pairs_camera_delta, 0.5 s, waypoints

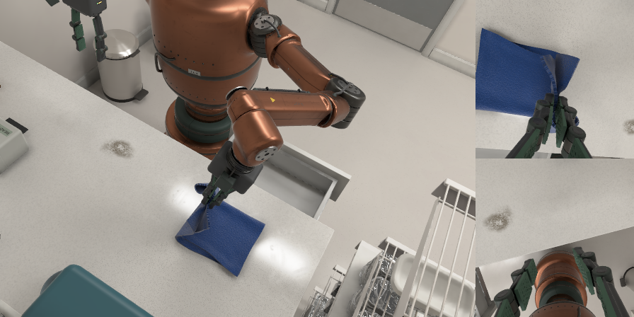R -399 -299 1076, -17 63 75, -85 -48 21, 58. L -64 97 943, -39 51 77, -81 -58 -2, 6. Camera 1873, 13 -58 -80

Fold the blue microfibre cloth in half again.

R: position x=-1 y=+0 z=+0 | L: position x=+10 y=+4 z=-3 rotation rx=+0.0 ry=-0.7 rz=+0.2 grip=-5
